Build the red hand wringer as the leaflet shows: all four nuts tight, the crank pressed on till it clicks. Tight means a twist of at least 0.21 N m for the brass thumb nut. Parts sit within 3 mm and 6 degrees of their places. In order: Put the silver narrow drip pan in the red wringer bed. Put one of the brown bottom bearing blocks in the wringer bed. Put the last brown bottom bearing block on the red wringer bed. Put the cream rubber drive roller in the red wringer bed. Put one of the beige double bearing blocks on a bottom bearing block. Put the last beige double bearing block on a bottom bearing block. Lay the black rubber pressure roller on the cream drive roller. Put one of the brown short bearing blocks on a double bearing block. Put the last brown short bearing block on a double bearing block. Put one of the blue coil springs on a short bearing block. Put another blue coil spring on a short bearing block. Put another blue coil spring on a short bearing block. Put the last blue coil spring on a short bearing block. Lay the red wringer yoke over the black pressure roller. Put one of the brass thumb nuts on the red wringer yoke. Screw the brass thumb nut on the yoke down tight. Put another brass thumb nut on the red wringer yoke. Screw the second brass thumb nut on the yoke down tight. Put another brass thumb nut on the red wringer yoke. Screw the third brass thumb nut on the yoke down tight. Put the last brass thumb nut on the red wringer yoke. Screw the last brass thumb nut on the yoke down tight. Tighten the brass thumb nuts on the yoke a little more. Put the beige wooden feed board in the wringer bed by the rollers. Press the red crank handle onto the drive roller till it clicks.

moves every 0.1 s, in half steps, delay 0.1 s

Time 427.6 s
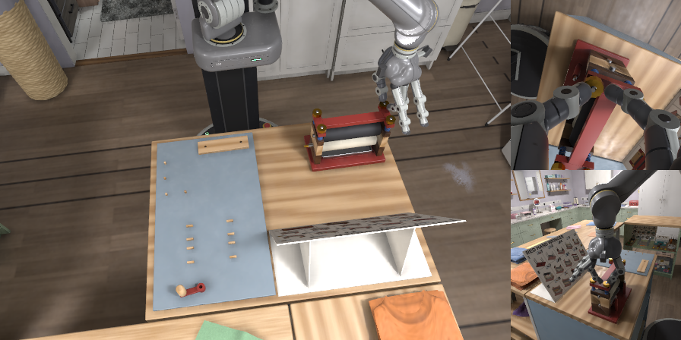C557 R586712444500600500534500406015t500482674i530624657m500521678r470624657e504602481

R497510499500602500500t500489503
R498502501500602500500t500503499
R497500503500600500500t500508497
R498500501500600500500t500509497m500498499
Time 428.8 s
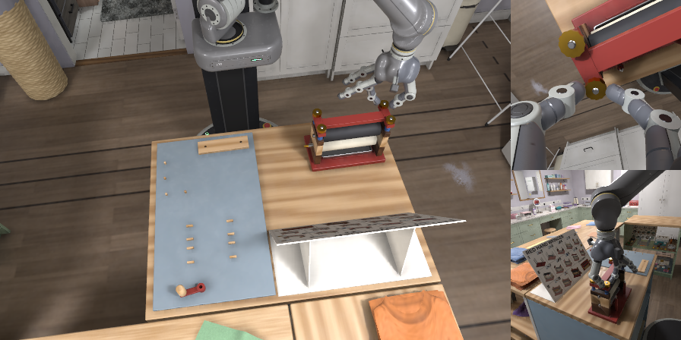C557 R585714446501600499409501542024t500475676i530625657m500522678r470624657e512600494

hold
Rt500504499m500495498
Rt500505499m500494498
Rt500496499m500503498
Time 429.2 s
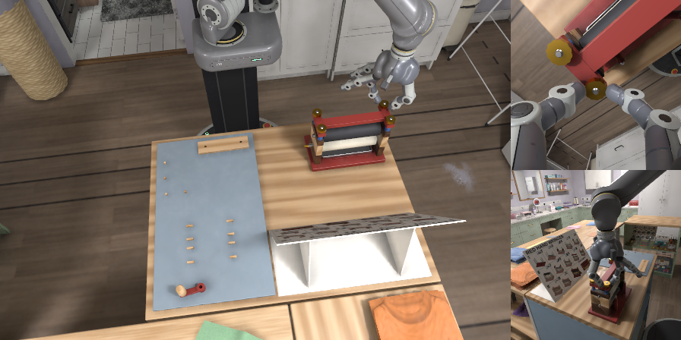C557 R586714446500600499418501558023t500476676i530625657m500522678r470624657e512600495

Rt500495499m500504498
Rt500494499m500505499
hold
Rt500497500m500503501
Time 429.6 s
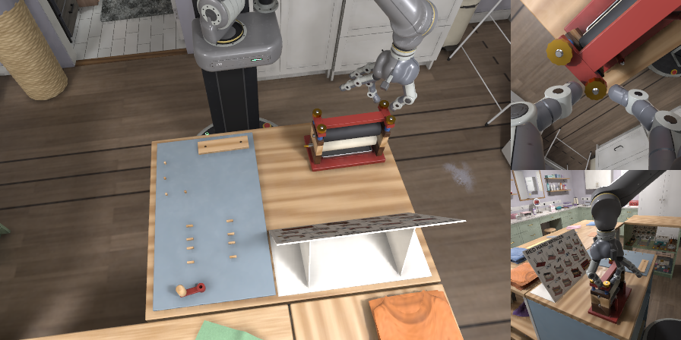C557 R586714446500600499418501557032t500471675i530625657m500526677r470624657e512600495

hold
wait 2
R501500502500488500500
R501500502500474500500
R500500500500456500500
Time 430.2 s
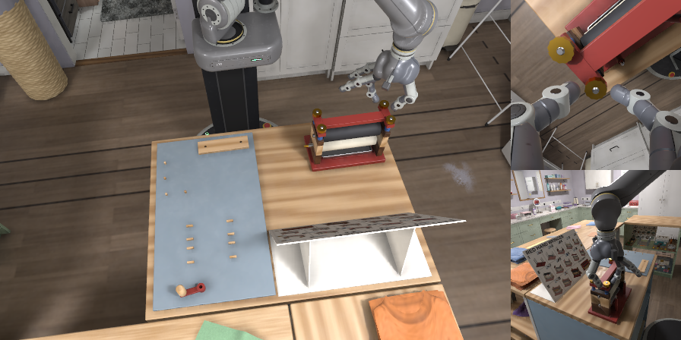C557 R586714447501600499413501549036t500469675i530625657m500528678r470624657e512601495

R499500498500440500500
R499500498500424500500
R497500499500410500500e487502475
R498498501500402500500
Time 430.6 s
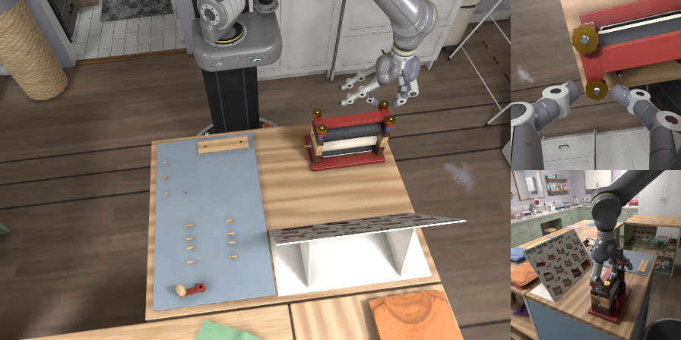C557 R585714446501600499400501503036t500469675i530625657m500528678r470624657e511601493

R499498498500398500500
R500500500500398500500
R501500502501400502500
R498500501501400502500
